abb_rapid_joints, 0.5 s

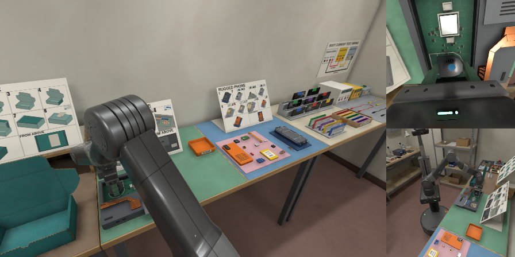R joints -78 52 66 0 62 -65, 245 577 40, 0 0 -100, -60 -80 0, 61. Torso joints 455. Base. Camera -90 43 659, 76 38 -52, 45 -89 0
MoveAbsJ [-78.3,52.0,66.3,0.2,61.7,-64.7], vmax, fine, tool0;
g_MoveTo 60.8;
Set_torso [455.0];
Set_base [0.0,0.0,0.0];

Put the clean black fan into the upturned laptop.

MoveAbsJ [-78.1,52.8,66.6,0.2,60.5,-64.8], vmax, fine, tool0;
g_MoveTo 50.9;
Set_base [-0.1,-0.1,0.0];
